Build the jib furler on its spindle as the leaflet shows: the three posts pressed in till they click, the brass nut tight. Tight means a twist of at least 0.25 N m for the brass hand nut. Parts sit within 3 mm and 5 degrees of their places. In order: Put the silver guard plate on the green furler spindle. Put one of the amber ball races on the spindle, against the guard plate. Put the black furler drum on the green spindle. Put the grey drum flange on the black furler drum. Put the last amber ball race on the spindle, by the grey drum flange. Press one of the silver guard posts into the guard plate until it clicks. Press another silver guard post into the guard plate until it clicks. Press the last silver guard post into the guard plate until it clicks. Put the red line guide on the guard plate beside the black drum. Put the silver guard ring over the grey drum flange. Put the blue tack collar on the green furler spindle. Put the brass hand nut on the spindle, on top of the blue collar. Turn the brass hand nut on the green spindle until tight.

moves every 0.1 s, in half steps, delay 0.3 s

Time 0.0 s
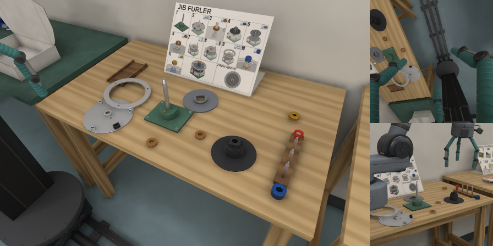C544 R406569337509599508489509401128e352476361

hold
R500506500
R500518500e500518500
R500536500e500536500
R500546500e500544500
R500550500e501542499
R500546500e501540499
R500536500e500538500
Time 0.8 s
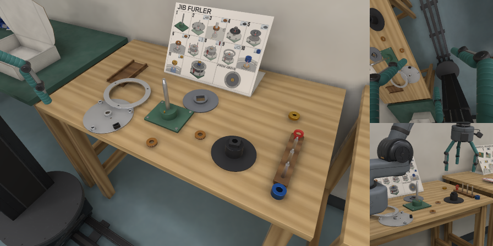C544 R406573337509599508489509401128e352480360

R500522500e496536502
Re497520503
hold
R500500500
hold
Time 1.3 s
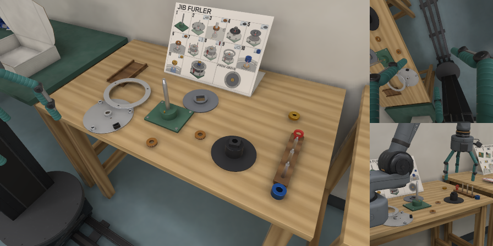C544 R406584337509599508489509401128e352491360

hold
R500506508500494500460
R500512520499488499460
R501518531497482500460
R499524541497476500460
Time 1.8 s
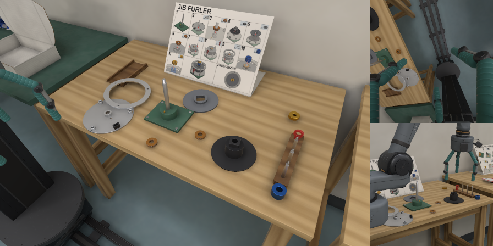C544 R406584337509599508489509401128e352492361

R500534558496464499460
R500544575493454499460
R500550583493450499460
R500550586494448500460
R499550588494446500500
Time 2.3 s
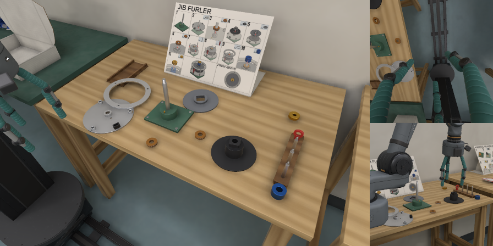C544 R406591349508599507515506401093e353491365

R499552588494446500500
R499552588496448502500
R499552588497448500500
R499552588497446500500
R499550588497446500500
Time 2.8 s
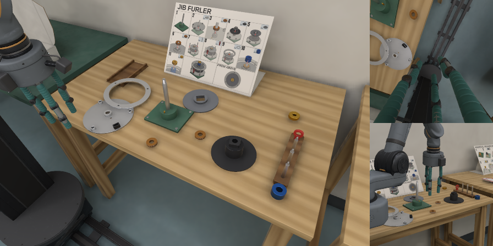C544 R406606373505600504561500421048e359491376

R501550589497446500500
R499552588497448500500
R498552586497448500500
R498550586497448500500
R500546581499452501500
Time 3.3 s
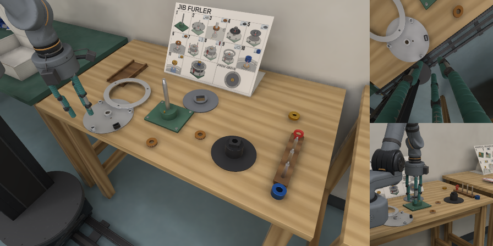C544 R405620397502600502593499462048e371496390

R500540569499458501500
R500528547500470500500
R499516530500482500500
R500510520500488500500
R500508517500490500500
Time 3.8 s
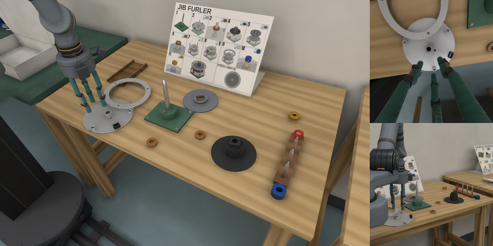C544 R405633419500600500600500506048e381505408

R500506511500494500500
hold
hold
hold
hold
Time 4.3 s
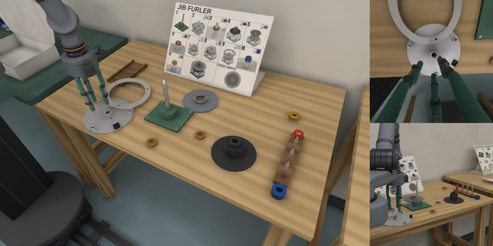C544 R405636423500600500599500516048e383508414

hold
hold
R514508508
R529520516
R523544514
R510560507
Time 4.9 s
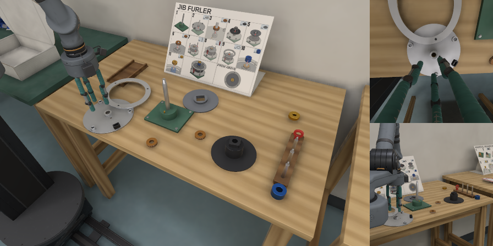C544 R405636423500600500599500516048e383508413

R503554503
R500538500
R500520500
hold
hold
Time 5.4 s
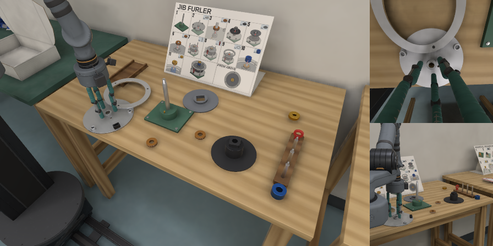C544 R409647426499600499599501516048e391518417

R500500500500500500477
R500500500
hold
hold
hold
hold
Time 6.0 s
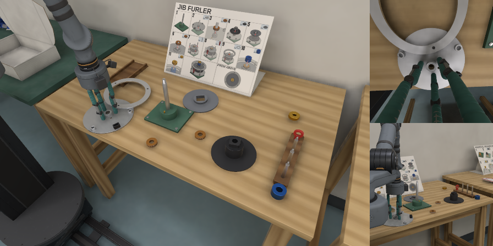C544 R409650426500600500599500516045e392520418

hold
R499500499500500500494
hold
hold
hold
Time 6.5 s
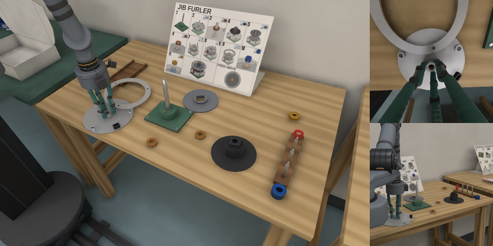C544 R409650426500600500599500516030e392520418

hold
R505500486
R509498470
R515498459
R516498457
R515498461
R515498461
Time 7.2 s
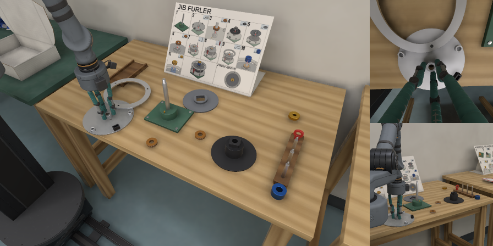C544 R410650423500600500599500517029e392520415

R513498460
R515498459
R513498460
R513498463
R515496461
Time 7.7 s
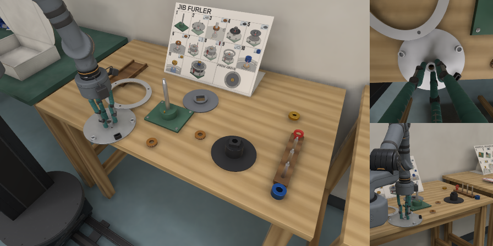C544 R414650413500600500599500517029e394520406

R515492467500504500500
R521470495500518500500
R529442528500534500500
R534422552499544499500
R537414560499548499500
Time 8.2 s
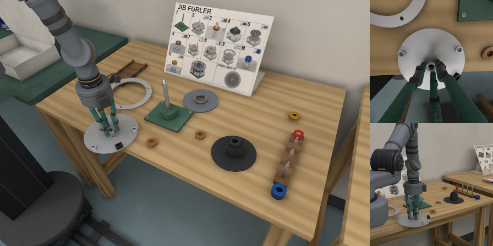C544 R417649402499600500599501516029e395521398

R538414559500552500500
R539414557501552499500
R538414559500552497500
R538414561499552499500
R538416561500550500500
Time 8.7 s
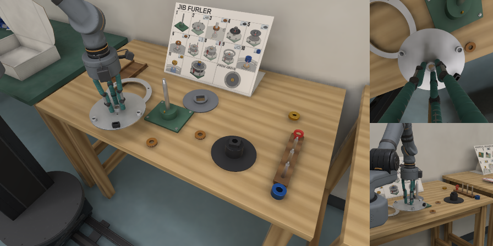C544 R426632412499600500598501478029e389512405

R537420557501548499500
R531432546501542499500
R523446536501532499500
R516464524501522499500
R509478514500514500500
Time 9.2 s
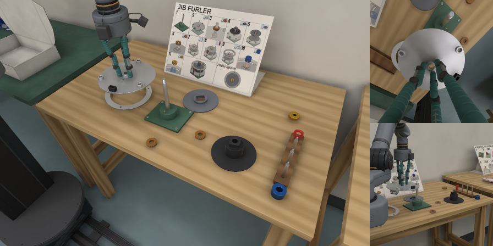C544 R438606430499600500572500430029e386509415

R504488507
hold
hold
hold
B501500500
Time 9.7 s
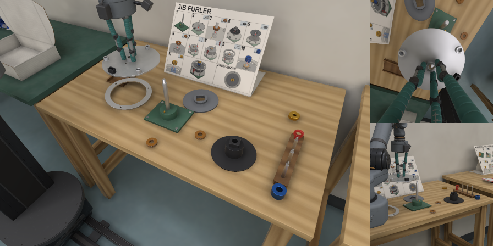C544 R442597436499600500557500418029e387511419

B509500500
B524500500
B539500500
B549500500
B551500500
B546500500
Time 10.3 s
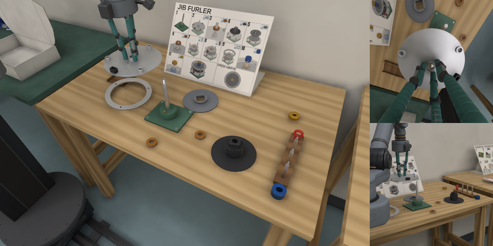C544 R445597435500600500557500418029e391511417

B536500500
B521500500
hold
hold
hold
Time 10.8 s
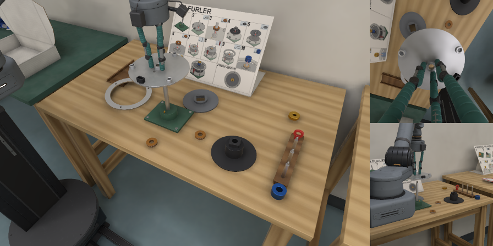C544 R468598421499600500557501418029e413511404

hold
hold
hold
hold
hold
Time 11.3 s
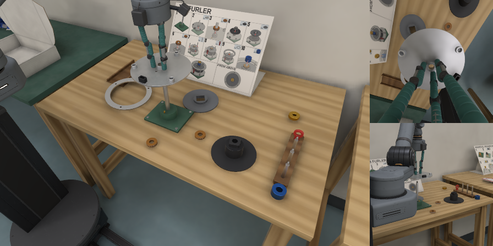C544 R468597421500600500557500418029e414511403

hold
hold
R500502500
R500510500
R500524500
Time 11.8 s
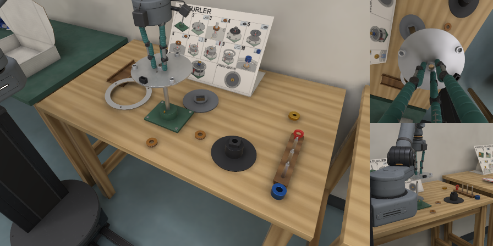C544 R469598420499600500557500418029e414511403

R500532500
R500520500
hold
R499496499
hold
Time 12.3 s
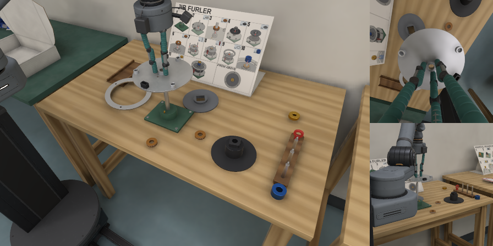C544 R469602420499600500557501418029e415512403

R500498500
hold
hold
hold
hold
R499502501500496500500
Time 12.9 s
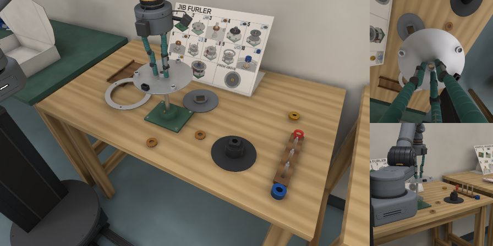C544 R469604420499600500557501418029e415513403

R499508501500492500500
R499510501500492500500
R499510501500492500500
R499518501
R500526500
R500534500
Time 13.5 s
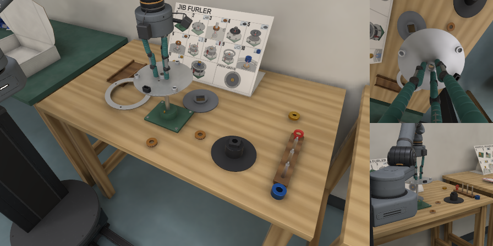C544 R469606421499600500561501421029e416513404

R500540500
R499554499
R497570500
R499576499
R497576500
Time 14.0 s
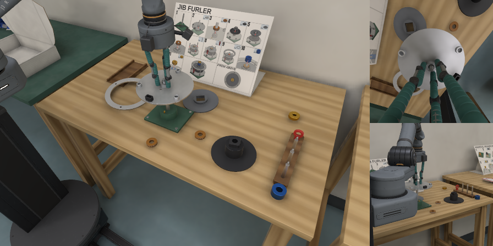C544 R469616421499600500562501422029e418516404

R499564501
R497548500
R499532499
R499520499
R499508499
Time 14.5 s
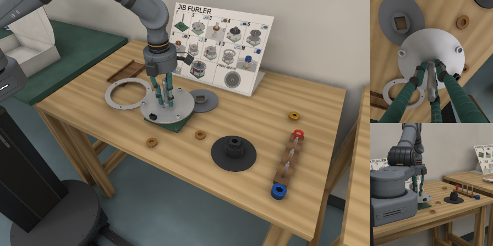C544 R469636421499600500562500422029e424526406

hold
hold
R497502500500500500519
R499500501
hold
R500494500
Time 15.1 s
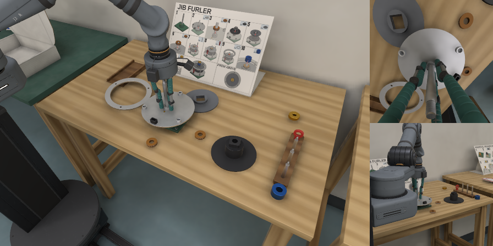C544 R469640421500600500562500422029e425529406

R500476500500498500500
R501452499500496500500
R501424499498488496500
R500404497498480493500
R501394496497474492500
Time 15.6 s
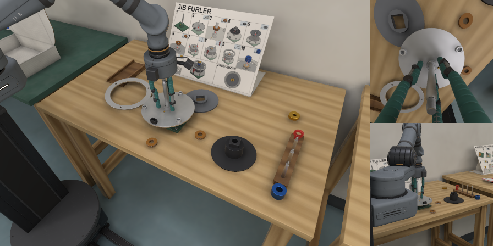C544 R469638421500600500563500422048e424528406

R511396488496472493511
R529424470494468492500
R550458448493466490500
R562498432494468492500
R568530426494472492500
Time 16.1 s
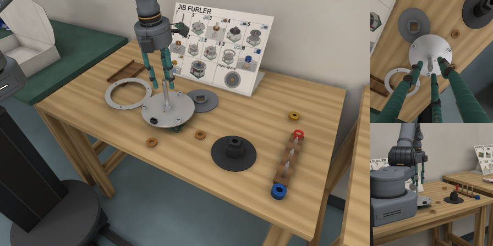C544 R469615420506600500575495434048e415512404

R569554428494474492500
R565564438493474490500
R554578452494474489500
R543584467494476489500
R531576482494480492500
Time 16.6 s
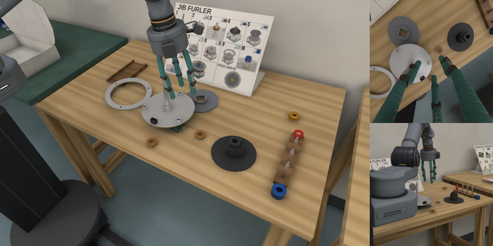C544 R486613403515599497591485461059e421518394

R520556494496486493500
R508530500
R501510501500498497500
hold
hold
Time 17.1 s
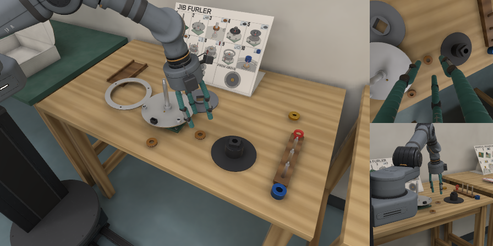C544 R496632395522598496595478480059e429532390

hold
hold
hold
R503520500
R508540500
R511558500
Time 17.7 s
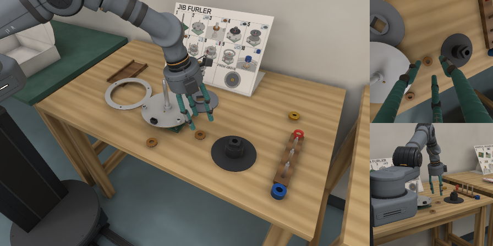C544 R497634395524597496595476482059e429533390

R513562498500500500500
R510552498
R507536498
R504518498
hold
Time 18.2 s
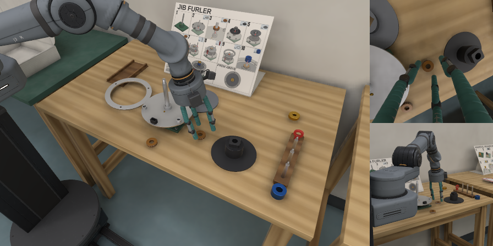C544 R499647394523597496596477482059e432543390

hold
R500500500500500500483
hold
hold
hold
hold
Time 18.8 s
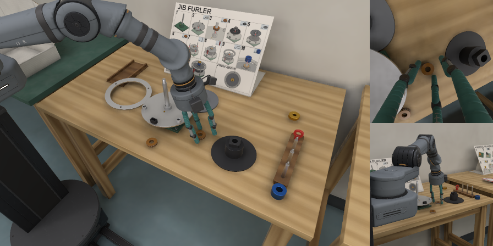C544 R500650394523597496595476482059e433548390

hold
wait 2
R500480500500498500500
R500456500500496500500
R500432500500494500500
R497418503499490501500
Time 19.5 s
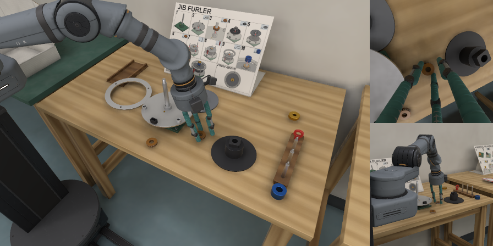C544 R500650394523597496596477482044e433548390

R492410509499488501500
R483410517501486501500
R470416529501486501500
R458424541499486501500
R447436552499486501500
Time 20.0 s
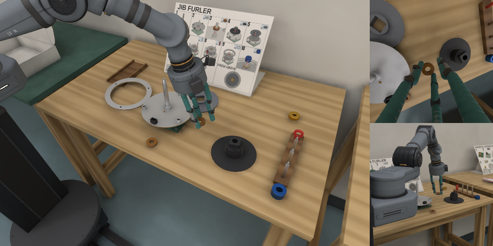C544 R500634395524597497596476488044e429534390

R442444558500486503500
R440450559500486503500
R439454561501486501500
R439460561500488500500
R445468555499488501500
